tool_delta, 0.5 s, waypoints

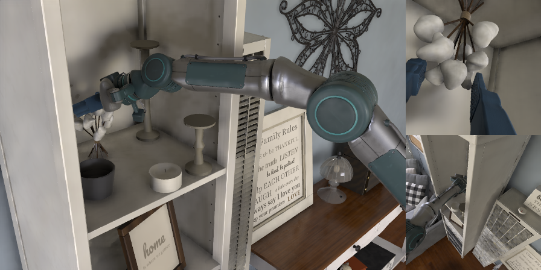R -285 410 949, -84 47 26, -33 -7 -94, 73. Camera 1960, 1 44 90, 100 -3 0

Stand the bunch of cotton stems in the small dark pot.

R491502494500500500477
